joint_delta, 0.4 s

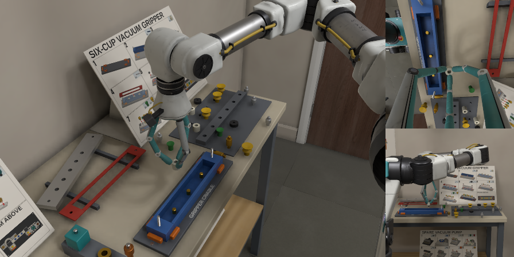R joints 110 53 -102 125 95 -85 104, 522 -196 64, 0 0 -100, 84 -55 0, 17, tips 0 -16 198, 12 7 198, -13 8 199. Torso joints 255. Base. Camera 149 383 659, 39 -71 -59, -88 -47 -2

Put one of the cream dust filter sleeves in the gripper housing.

R497410522569508512632485t500506498i491496497m508495497 B500500500
